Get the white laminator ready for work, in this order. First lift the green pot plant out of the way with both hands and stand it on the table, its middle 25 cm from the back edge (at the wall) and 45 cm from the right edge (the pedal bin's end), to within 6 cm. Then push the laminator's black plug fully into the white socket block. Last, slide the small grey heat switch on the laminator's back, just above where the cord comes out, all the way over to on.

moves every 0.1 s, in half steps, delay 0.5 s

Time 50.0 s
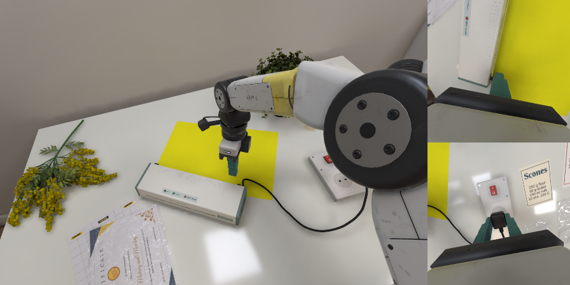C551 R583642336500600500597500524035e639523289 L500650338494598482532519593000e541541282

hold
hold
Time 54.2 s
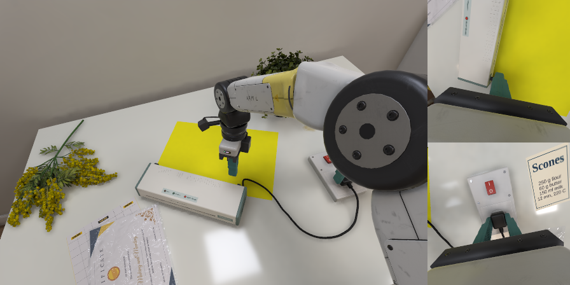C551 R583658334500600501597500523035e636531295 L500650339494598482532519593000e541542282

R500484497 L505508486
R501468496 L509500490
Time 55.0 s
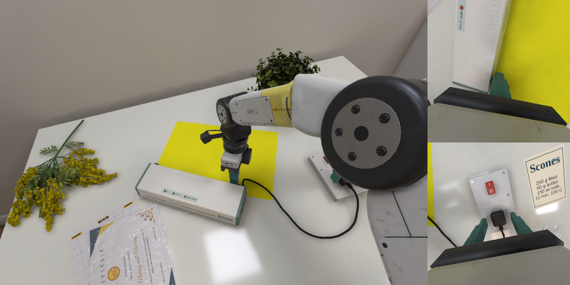C551 R583654334500600500598500522062e636529294 L500659335494598482532519593000e541543282

R512466489 L507498495
R505484494
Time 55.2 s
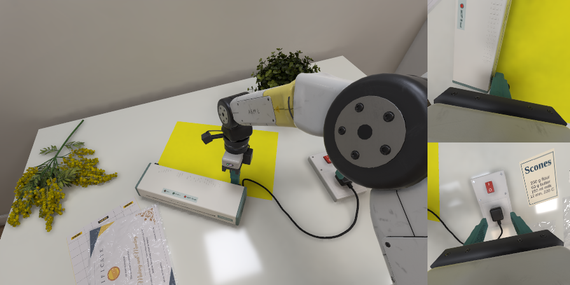C551 R585646333499600500598501522062e639525290 L501659335494598482532519593000e542543282

R503496497500500500500
R501500499
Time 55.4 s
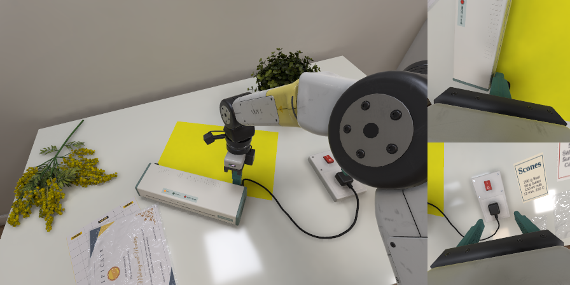C551 R588638331499600501598500522090e642519285 L502659334494598482532519593000e542542282

hold
L501498499
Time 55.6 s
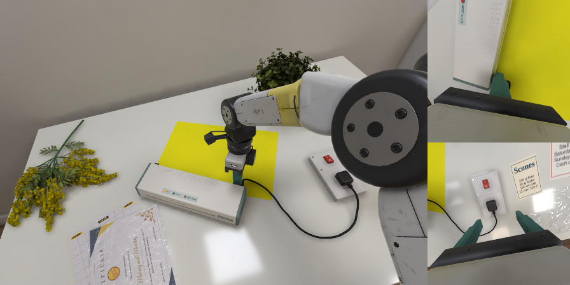C551 R590633330500600500598500522090e644515281 L503658334494598482532519593000e543542282

L501496501
L497490506
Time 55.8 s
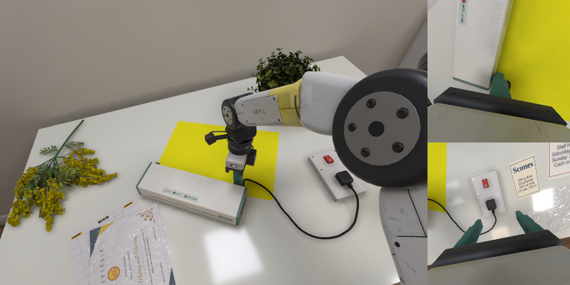C551 R590632329500600500598500522090e645514280 L503658334494598482532519593000e543542282

L494478513
L488464519500500500519
L488446525
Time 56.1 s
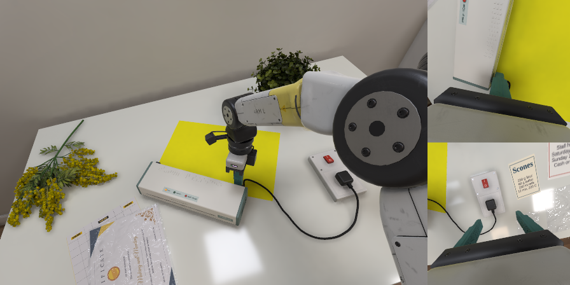C551 R590632329500600500598500522090e645514280 L503658334494598482532519593000e543542282

L491432527500500500540
L497424524500500500540
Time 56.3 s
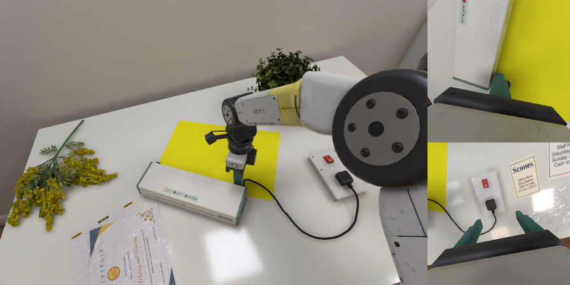C551 R590632329500600500598500522090e645514280 L503658334494598482532519593000e543542282

L500424521500500500540
L501442514500500500540
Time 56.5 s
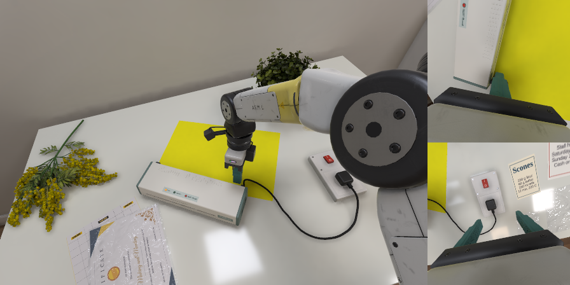C551 R590632329500600500598500522090e645514280 L502655336494598482532519593000e543542282

L500462508500500500531
L500480503
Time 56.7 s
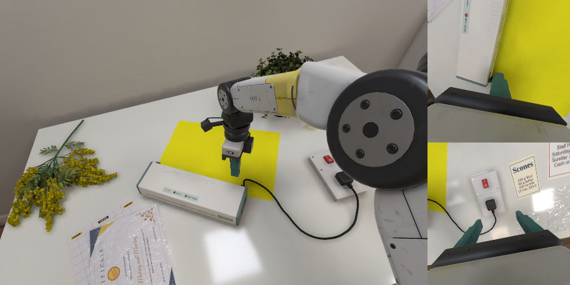C551 R590632329500600500598500522090e645514280 L501649339494598482532519593000e542541282

hold
hold
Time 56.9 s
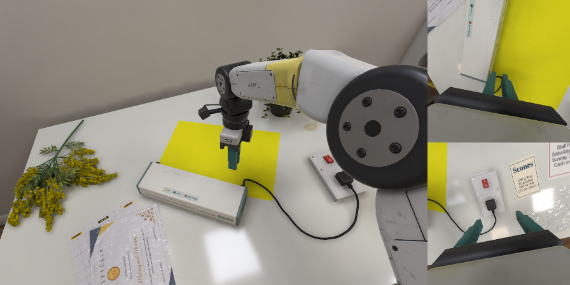C551 R590632329500600500598500522090e645514280 L501640342494598482532519593028e541540281

hold
hold
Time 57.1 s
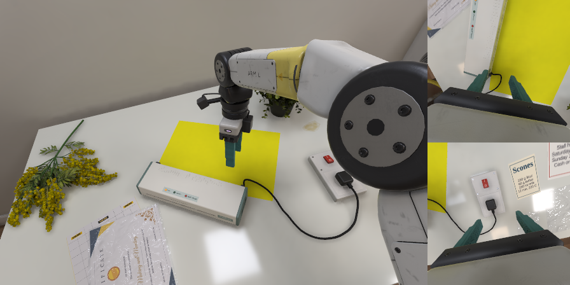C551 R590632329500600500598500522090e645514280 L501635344494598482532519593067e540538280

L500500497
hold
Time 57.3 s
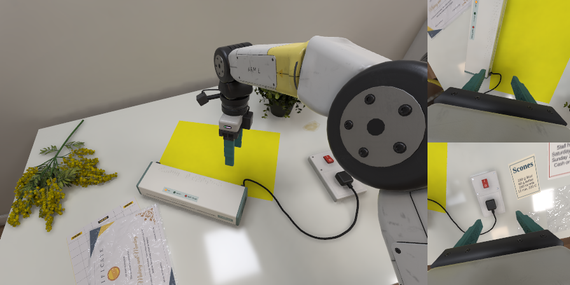C551 R590632329500600500598500522090e645514280 L501633344494598482532519593070e540538280

hold
hold
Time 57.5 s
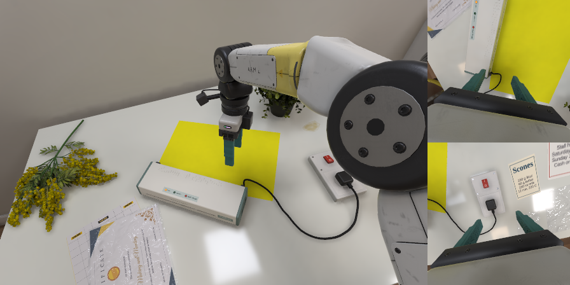C551 R590632329500600500598500522090e645514280 L501633344494598482532519593070e540538280

hold
hold
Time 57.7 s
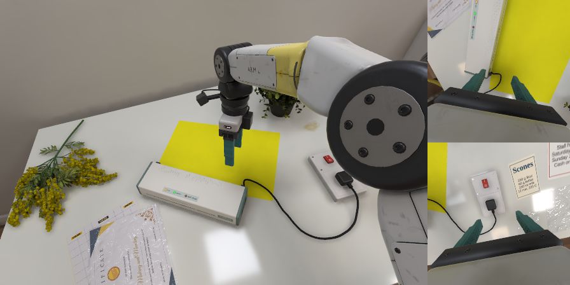C551 R590632329500600500598500522090e645514280 L501633344494598482532519593070e540538280

hold
hold
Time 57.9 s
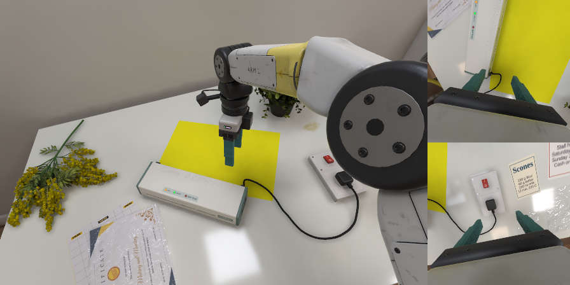C551 R590632329500600500598500522090e645514280 L501633344494598482532519593070e540538280

hold
hold
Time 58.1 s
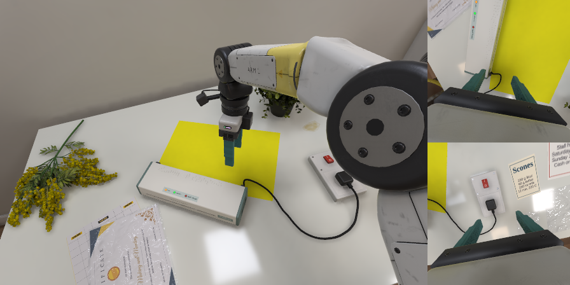C551 R590632329500600500598500522090e645514280 L501633344494598482532519593070e540538280

hold
hold
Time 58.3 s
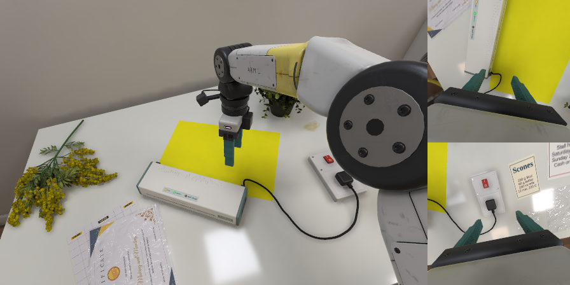C551 R590632329500600500598500522090e645514280 L501633344494598482532519593070e540538280

done
